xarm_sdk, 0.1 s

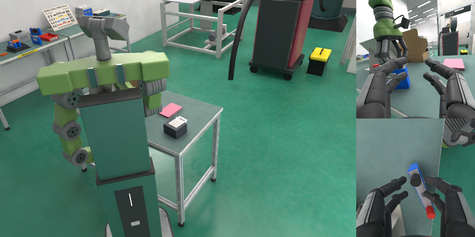R 585 -39 112, 0 0 -100, -67 74 0, 36, tips 18 -26 147, 18 26 147, -18 25 147, -18 -25 147. L 452 -75 119, 93 -36 12, -33 -93 -18, 36, tips 18 26 147, 18 -26 147, -18 -26 147, -18 26 147. Base. Camera -1121 -45 1182, 80 -18 -58, -25 -97 -3
right.set_servo_cartesian([584.5, -38.7, 112.1, -179.8, 0.1, -137.7])
right.set_gripper_position(242)
right.move_thumb(18.5, -26.1, 147.1)
right.move_index(18.4, 25.8, 146.5)
right.move_middle(-18.4, 25.4, 146.6)
right.move_ring(-18.4, -25.4, 146.6)
left.set_servo_cartesian([451.8, -75.3, 119.1, -56.7, -77.3, -143.7])
left.set_gripper_position(242)
left.move_thumb(18.4, 26.3, 146.7)
left.move_index(18.4, -25.6, 146.9)
left.move_middle(-18.4, -25.9, 146.7)
left.move_ring(-18.4, 25.7, 146.7)
base.move(0.0, 0.0, 0.0)

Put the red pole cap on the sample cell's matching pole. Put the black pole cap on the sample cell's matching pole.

right.set_servo_cartesian([586.6, -41.5, 135.3, -179.9, 0.1, -137.7])
right.set_gripper_position(244)
right.move_thumb(18.5, -26.2, 147.1)
right.move_index(18.4, 25.8, 146.4)
right.move_middle(-18.4, 25.7, 146.7)
right.move_ring(-18.4, -25.7, 146.7)
left.set_servo_cartesian([451.7, -75.2, 119.1, -56.6, -77.3, -143.7])
left.set_gripper_position(239)
left.move_middle(-18.4, -25.7, 146.6)
base.move(0.3, 0.0, 0.0)
